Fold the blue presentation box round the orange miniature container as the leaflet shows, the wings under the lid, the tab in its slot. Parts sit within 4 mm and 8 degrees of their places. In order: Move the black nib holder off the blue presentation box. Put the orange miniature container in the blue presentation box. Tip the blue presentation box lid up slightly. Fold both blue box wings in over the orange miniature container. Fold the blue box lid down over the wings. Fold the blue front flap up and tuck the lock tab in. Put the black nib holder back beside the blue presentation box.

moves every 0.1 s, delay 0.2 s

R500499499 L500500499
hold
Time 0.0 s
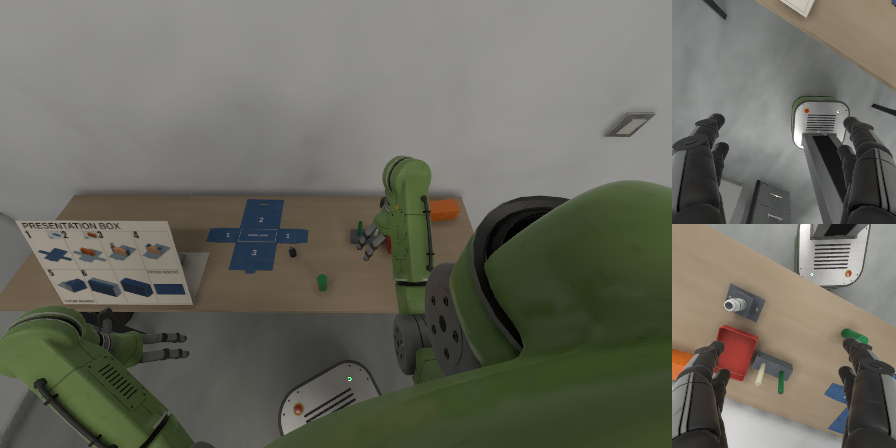C556 R535659347500600500411500454126t518426647i518574647m482574647r482426647e539623275 L395665270500600500589500546126t518574647i518426647m482426647r482574647e450630225

hold
R501500499 L501499499
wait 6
R500502499 L500502499
R500507499e500508500 L500507499e500508500
R500515499e500516500 L500515499e500516500
R500522499e500522500 L501523499e500523500
R500526500e500525500 L501526500e500526500
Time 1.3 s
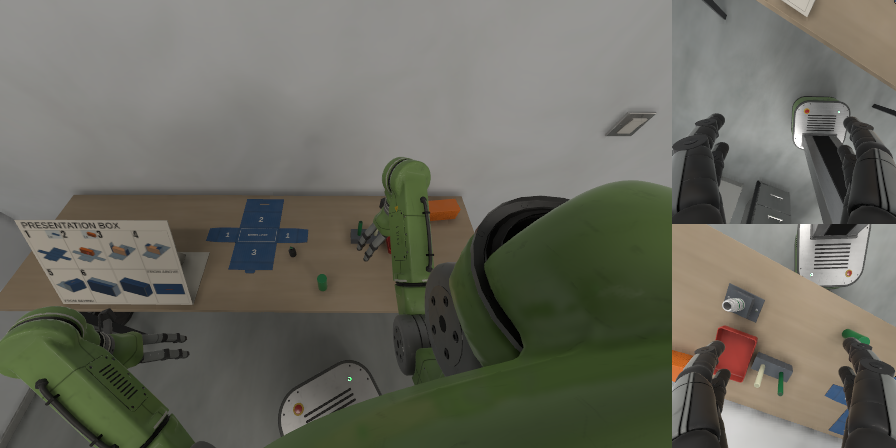C556 R534660347500600500411500454126t518426647i518574647m482574647r482426647e539624275 L395666270500600500589500546126t518574647i518426647m482426647r482574647e450631225

R501526500e500526500 L500526500e500526500
R501525499e500525500 L500525499e500524500
R501522499e500522499 L500522499e500522500
R500520499e500521500 L501520499e500521500
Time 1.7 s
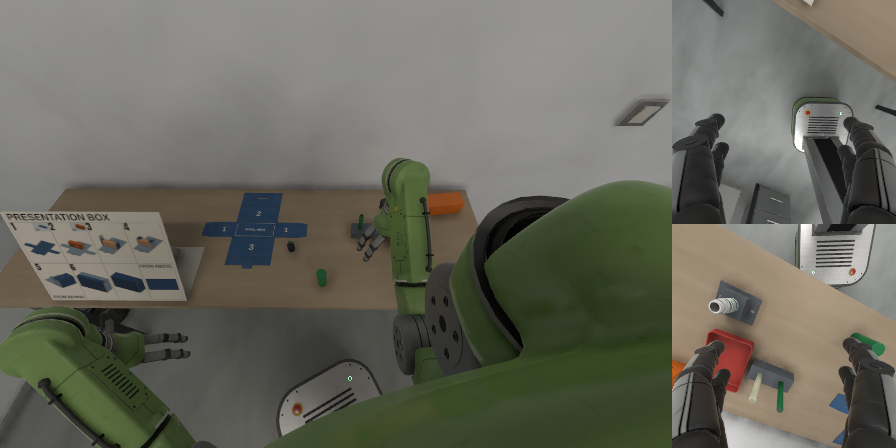C556 R535661347500600500411500454126t518426647i518574647m482574647r482426647e539624275 L395667270500600500589500546126t518574647i518426647m482426647r482574647e450632225

R500520499e500522500 L501520499e500522500
R500522499e500523499 L500522499e500523500
R501520499e500520500 L500519499e500520500
R501513499e500515501 L500513499e499515501
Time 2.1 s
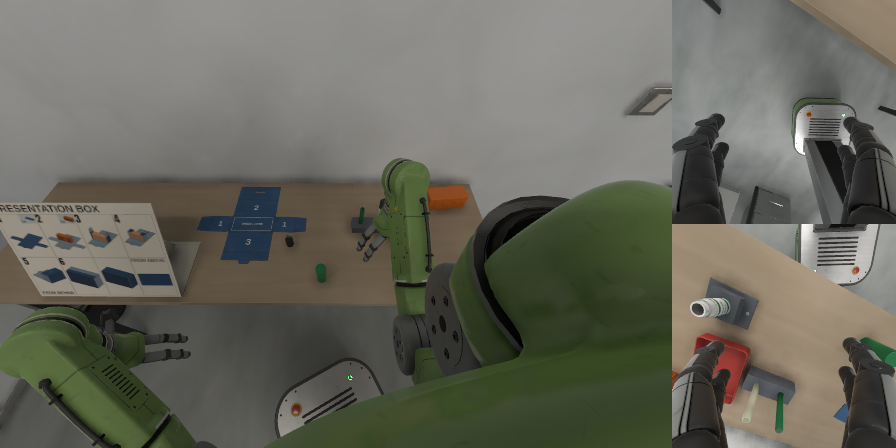C556 R534661347500600500411500454126t518426647i518574647m482574647r482426647e539624275 L395667270500600500589500546126t518574647i518426647m482426647r482574647e450632225

Le500507500
hold
hold
Re499501500 Le500501500
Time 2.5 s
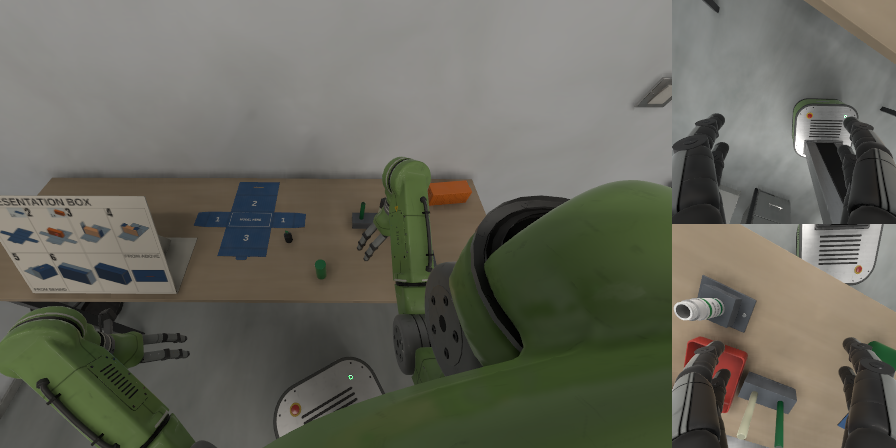C556 R535660347500600500411500454126t518426647i518574647m482574647r482426647e539624275 L395666270500600500589500546126t518574647i518426647m482426647r482574647e450631225

R500500499
R498501500t500503500i500497500m500497500r500503500
R489502501500502500500t500509500i500491500m500491500r500509500
R478504503500504500500t500512500i500488500m500488500r500512500e498501504
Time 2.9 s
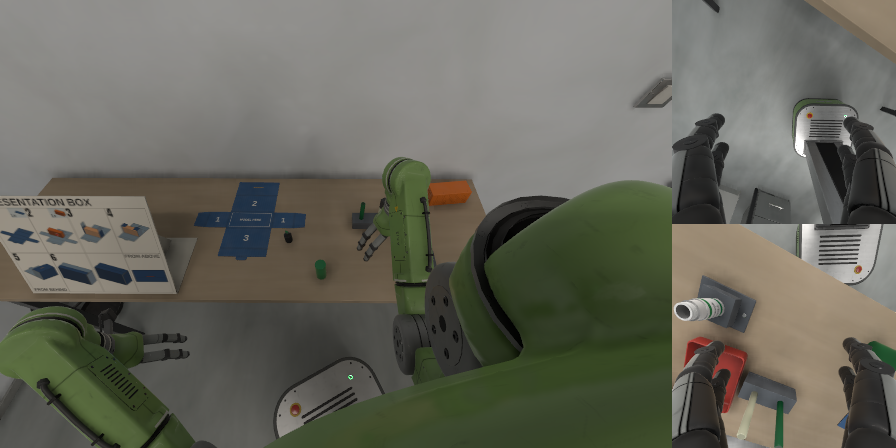C556 R534661347500600500411500454126t518427647i518573647m482573647r482427647e539624275 L395666270500600500589500546126t518574647i518426647m482426647r482574647e450632225

R466505506500507500500t500510500i500489500m500489500r500511500e496499507
R456507509500508500500t500507500i500490500m500490500r500511500e494498511
R450509510501509501500t500505500i500489500m500489500r500511500e491500515
R448510510501510501500t500505500i500489500m500489500r500511500e488503518
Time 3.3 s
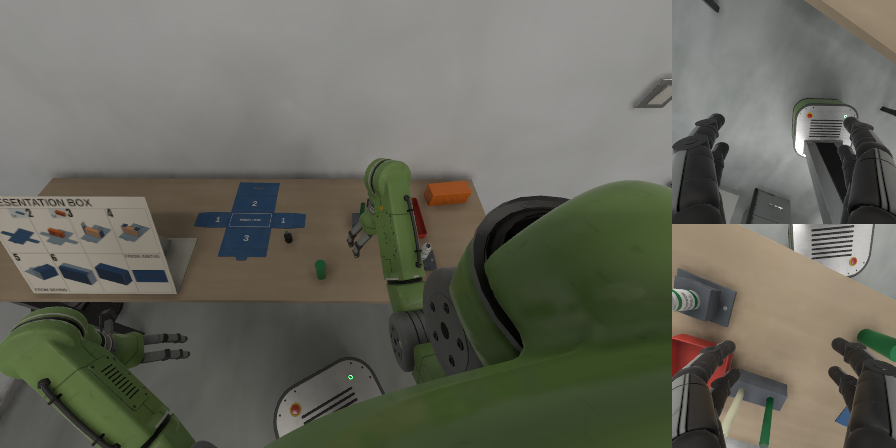C556 R521663350501600500407501462102t518440647i518559647m482559647r482442647e537625279 L395667270500600500589500546126t518574647i518426647m482426647r482574647e450632225

R447510509501510501500t500506500i500489500m500489500r500511500
R445509508501510501500t500508500i500489495m500489495r500511495
R445510508501510501500t500508500i500489491m500489491r500511491
R446510508500510501500t500509499i500488485m500488485r500512485
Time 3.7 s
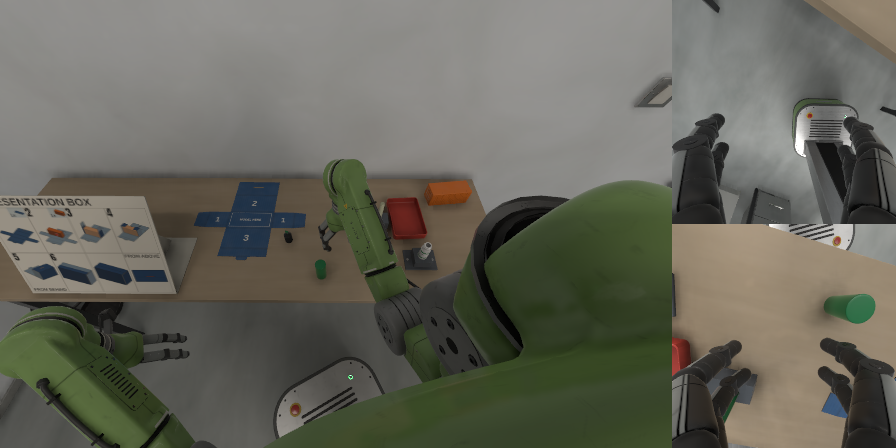C556 R499667354501600500403501476080t518448647i518544646m482544646r482456646e530626287 L395666270500600500589500546126t518574647i518426647m482426647r482574647e450631225

R446509508500510502500t500509495i500490488m500490488r500510488
R447508509501510502500t500509491i500497493m500497493r500503493
R449508509501509501500t500509489i500498498m500498498r500502498
R455508508501508501500t500510491i500499499m500499499r500500499
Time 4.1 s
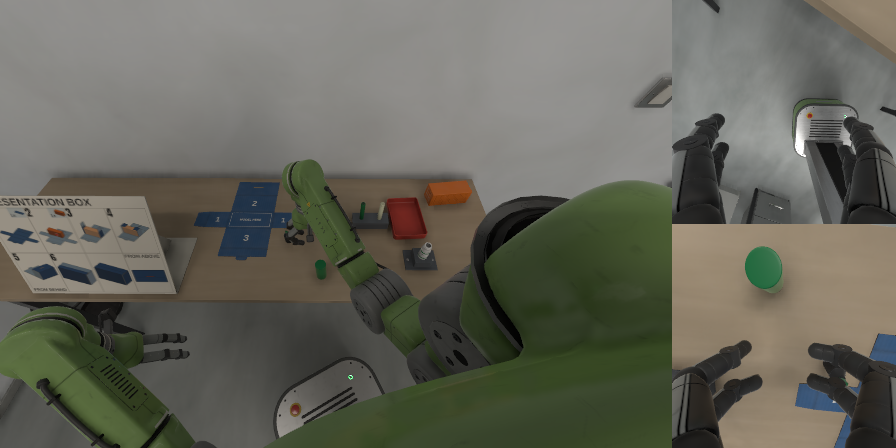C556 R476672357501600500400501490055t518460642i518531631m482531631r482469631e519628296 L395666270500600500589500546126t518574647i518426647m482426647r482574647e450631224

R466506505501507502500t500509499i500491497m500491497r500509497
R478503503501505502500t500497502i500499500m500499500r500501500
R489500502t500498498
Rt500501494
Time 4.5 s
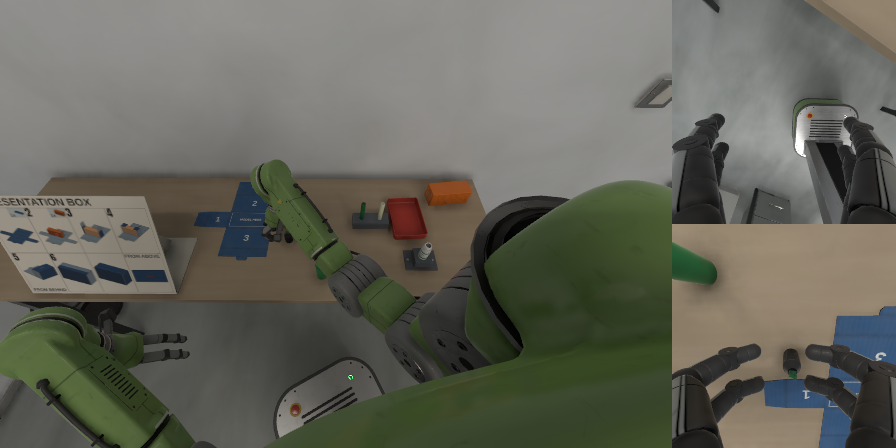C556 R461675359501600500400501500041t518469637i518527629m482527629r482474629e511627302 L395666270500600500589500546126t518574647i518426647m482426647r482574647e451631224

Rt500506496i500493497m500493497r500507497
Rt500500499i500501500m500501500r500499500
Rt500503498i500497499m500497499r500503499 L501500500
Rt500499499i500504502m500504502r500496502
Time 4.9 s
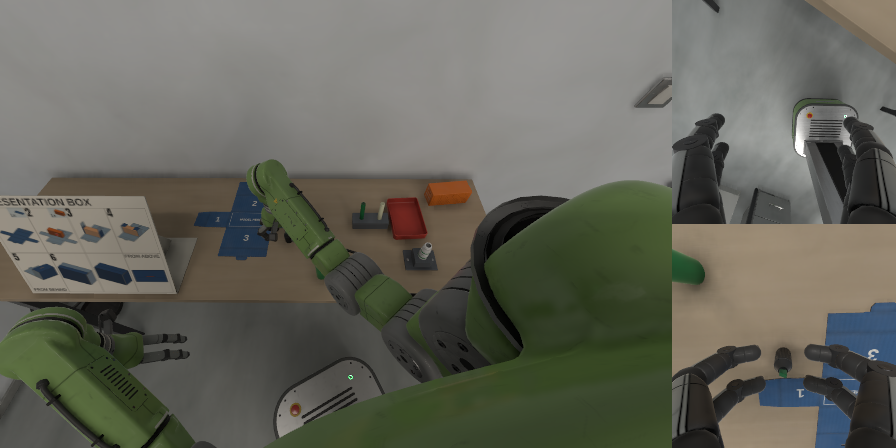C556 R460674360500600500400500500039t518471632i518526629m482526629r482474629e510627303 L395666270500600500589500546126t518574647i518426647m482426647r482574647e451631224

R501499499i500503501m500503501r500497501
R502499499
hold
hold
